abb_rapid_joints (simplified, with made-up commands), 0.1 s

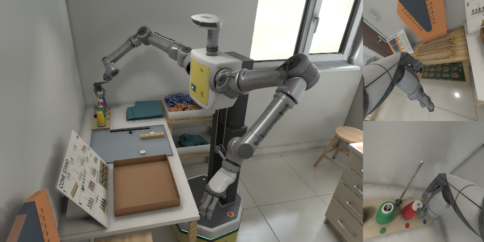R joints 85 89 -122 78 -103 26 -111, 589 -652 173, 5 5 -100, 73 -68 0, 18, tips 14 26 134, 16 73 135, 7 48 73, -11 45 65. L joints 35 121 -77 111 -113 15 -124, 378 617 214, 0 0 -100, -92 -40 0, 104, tips 9 10 133, 25 -112 135, 6 -113 135, -11 -113 131. Torso joints 771. Base. Camera 784 1188 948, -37 -79 -49, -91 42 2
T_ROB_R: MoveAbsJ [84.7,88.9,-122.3,77.7,-103.4,26.0,-110.7], v10, fine, tool0;
T_ROB_R: g_MoveTo 18.3;
T_ROB_R: Set_thumb [14.5,25.8,134.2];
T_ROB_R: Set_index [16.5,73.0,135.3];
T_ROB_R: Set_middle [7.2,47.6,73.3];
T_ROB_R: Set_ring [-10.7,45.1,65.2];
T_ROB_L: MoveAbsJ [35.0,121.5,-77.3,111.1,-113.0,14.9,-124.2], v10, fine, tool0;
T_ROB_L: g_MoveTo 103.7;
T_ROB_L: Set_thumb [8.8,10.0,133.1];
T_ROB_L: Set_index [24.9,-112.4,134.9];
T_ROB_L: Set_middle [6.5,-112.6,135.3];
T_ROB_L: Set_ring [-11.4,-113.2,131.3];
Set_torso [770.8];
Set_base [0.0,0.0,0.0];

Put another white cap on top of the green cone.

T_ROB_R: MoveAbsJ [88.1,89.8,-121.9,84.6,-112.8,35.7,-95.3], v300, fine, tool0;
T_ROB_R: g_MoveTo 27.7;
T_ROB_R: Set_thumb [13.6,20.4,134.2];
T_ROB_R: Set_index [16.5,80.3,135.2];
T_ROB_R: Set_middle [7.2,47.1,76.3];
T_ROB_R: Set_ring [-10.7,44.1,68.7];
T_ROB_L: MoveAbsJ [35.0,121.5,-77.3,111.1,-112.8,14.9,-124.3], v10, fine, tool0;
